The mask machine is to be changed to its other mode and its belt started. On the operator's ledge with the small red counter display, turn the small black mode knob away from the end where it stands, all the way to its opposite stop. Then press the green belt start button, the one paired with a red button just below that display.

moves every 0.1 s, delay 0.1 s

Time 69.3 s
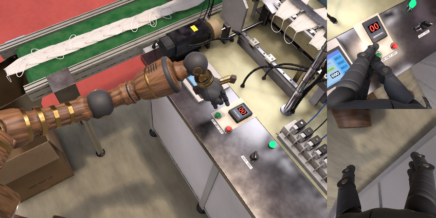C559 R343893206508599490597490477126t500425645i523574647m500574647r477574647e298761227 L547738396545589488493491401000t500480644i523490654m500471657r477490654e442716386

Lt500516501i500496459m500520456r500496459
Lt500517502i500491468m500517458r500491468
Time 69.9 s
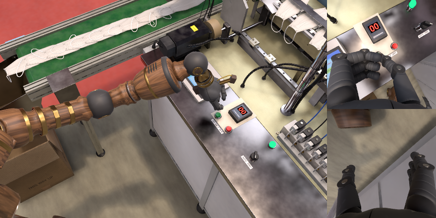C559 R343893206508599490597490477126t500425645i523574647m500574647r477574647e298761227 L547738397545589488493491401000t500497645i523490609m500489612r477490609e442716386

L500504500t500503501m500500497
L499509500
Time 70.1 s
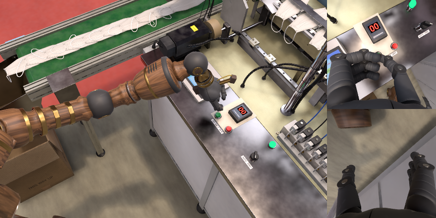C559 R343893206508599490597490477126t500425645i523574647m500574647r477574647e298761227 L547738397545589488493491401000t500498644i523490609m500489610r477489609e442716386

L499514500500499500500
L500517501
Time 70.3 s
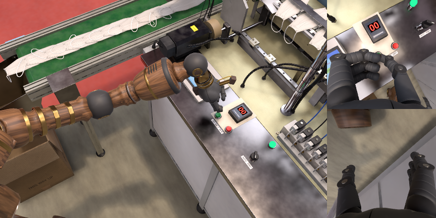C559 R343893206508599490597490477126t500425645i523574647m500574647r477574647e298761227 L547740396545589488493491401000t500500645i523489608m500489609r477489608e441716386

L500517501
L500515500
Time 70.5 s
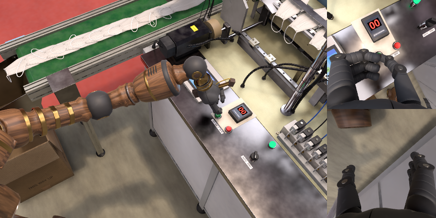C559 R343893206508599490597490477126t500425645i523574647m500574647r477574647e298761227 L547744397545589489494491401000t500500645i523489608m500489609r477489608e441718386

L499512500
L500508500
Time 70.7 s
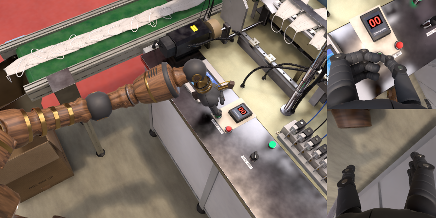C559 R343893206508599490597490477126t500425645i523574647m500574647r477574647e298761227 L547747397545589489494491401000t500500645i523489608m500489609r477489608e440719386

L500506501
L499506500
